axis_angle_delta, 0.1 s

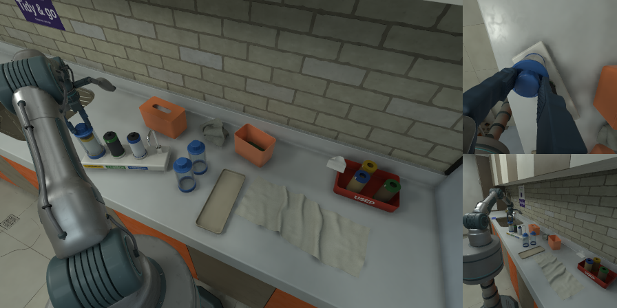R 374 633 204, 0 0 -100, 96 -28 0, 40. Base. Camera 49 -263 901, 56 33 -76, 53 -85 1

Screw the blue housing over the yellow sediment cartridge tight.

position: 0.1 -0.1 0.0; rotation: -0.20 0.64 0.74 0.1; gripper: 5.5
base: 0.0 0.0 0.0
